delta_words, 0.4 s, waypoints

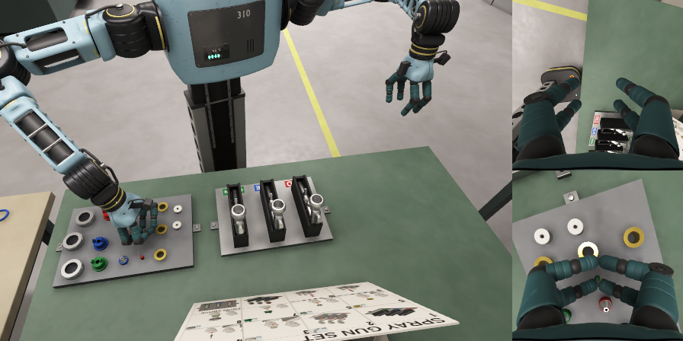R -270 695 377, 37 93 -5, -14 0 -99, 0, tips 18 -6 109, 19 9 109, -19 8 109, -19 -8 109. L 407 499 665, 2 100 -9, 31 -9 -95, 49, tips 19 33 131, 19 -33 131, -19 -33 131, -19 33 131. Base. Camera 715, 1 77 64, 100 -1 0

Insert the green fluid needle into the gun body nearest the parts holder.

R up 13t500502500i500497500m500497499r500503499 L right 0 tipaway 0 open 1t500501500i500499500m500499500r500500500 B500500500
